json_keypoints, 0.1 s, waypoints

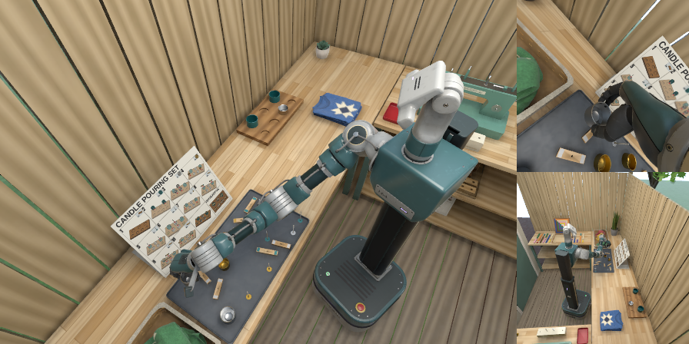R 712 -284 130, 1 1 -100, 57 -82 0, 45, tips 15 16 124, 24 76 126, 6 76 126, -10 41 58, -21 40 53. Base. Camera 707 204 1187, -34 -51 -79, -78 62 -6
{"arm": {"points": [711.5, -284.9, 249.5, 693.6, -257.5, 129.5, 731.2, -311.1, 129.5], "thumb": [15.1, 15.7, 124.3], "index": [23.9, 76.1, 125.6], "middle": [6.3, 76.3, 125.6], "ring": [-9.7, 41.2, 57.7], "little": [-21.3, 40.2, 52.7]}, "base": [0.0, 0.0, 0.000]}

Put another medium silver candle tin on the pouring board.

{"arm": {"points": [688.9, -302.6, 267.0, 674.6, -281.0, 147.1, 703.8, -322.7, 146.9], "thumb": [15.7, 24.5, 123.4], "index": [23.2, 72.4, 124.9], "middle": [6.2, 71.8, 124.6], "ring": [-9.7, 42.0, 56.1], "little": [-21.1, 40.7, 51.8]}, "base": [-0.7, -0.4, -0.001]}
